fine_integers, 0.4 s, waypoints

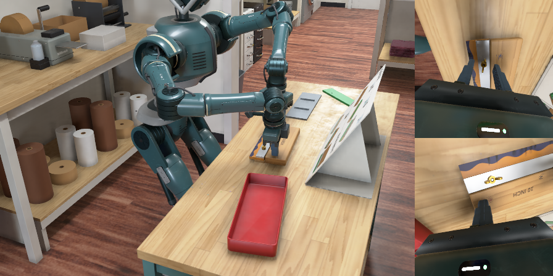R 516 -240 38, -4 26 -97, -16 95 26, 0. L 443 -70 53, 0 0 -100, 99 -12 0, 42. Base. Camera 991 -1452 760, -46 76 -46, 86 50 -3
51593,-24036,3787,2492,-30838,-4093,0,44314,-6990,5267,23554,20778,54,4242,0,0,0

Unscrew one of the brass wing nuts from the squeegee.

51577,-24132,3509,2473,-30835,-4043,14,44399,-6930,5005,29525,10687,42,4242,-9,0,0
